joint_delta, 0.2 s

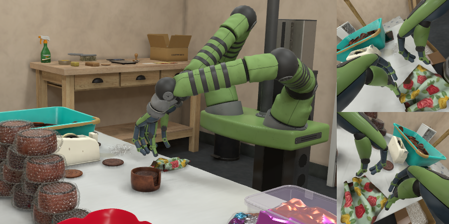R joints -73 66 -55 107 6 22 71, 594 22 60, 0 12 -99, 78 -62 -7, 30, tips 15 18 147, 23 63 143, 6 63 143. L joints 22 63 50 78 -39 52 -48, 691 83 60, -10 5 -99, -21 98 7, 26, tips 15 -20 147, 23 -61 144, 6 -62 144. Torso joints 388. Camera 1652 1312 502, -63 -75 -19, -77 64 3

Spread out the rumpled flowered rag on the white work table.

R503504503499501496501501t500500500i500500500m500500500 L500502498502499496501501t500500500i500500500m500500500
